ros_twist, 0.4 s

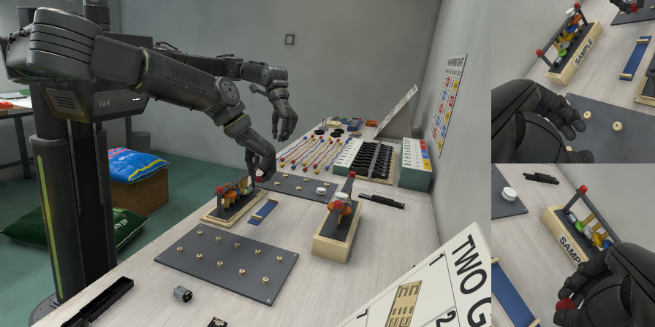R 572 -34 109, 0 0 -100, 95 31 0, 8, tips 13 28 105, 20 49 106, 5 49 106, -9 35 48, -18 34 44. L 517 242 139, -8 -11 -99, -84 54 0, 18, tips 13 -24 104, 20 -55 106, 5 -55 105, -8 -34 55, -18 -33 50. Base. Camera 829 -677 377, -39 86 -33, 90 43 6

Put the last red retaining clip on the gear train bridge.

right_twist: {linear: {x: -0.067, y: 0.128, z: 0.015}, angular: {x: -0.01, y: 0.00, z: 0.09}}
right_gripper: {position: 0.000}
right_thumb: {thumb_x: 0.000, thumb_y: 0.000, thumb_z: 0.000}
right_index: {index_x: 0.000, index_y: 0.000, index_z: 0.000}
right_middle: {middle_x: 0.000, middle_y: 0.000, middle_z: 0.000}
right_ring: {ring_x: 0.000, ring_y: 0.000, ring_z: 0.000}
right_little: {little_x: 0.000, little_y: 0.000, little_z: 0.000}
left_twist: {linear: {x: 0.000, y: 0.000, z: 0.000}, angular: {x: 0.00, y: 0.00, z: 0.00}}
left_gripper: {position: 0.018}
left_thumb: {thumb_x: 0.000, thumb_y: 0.000, thumb_z: 0.000}
left_index: {index_x: 0.000, index_y: 0.000, index_z: 0.000}
left_middle: {middle_x: 0.000, middle_y: 0.000, middle_z: 0.000}
left_ring: {ring_x: 0.000, ring_y: 0.000, ring_z: 0.000}
left_little: {little_x: 0.000, little_y: 0.000, little_z: 0.000}
cmd_vel: {linear: {x: 0.000, y: 0.000}, angular: {z: 0.000}}
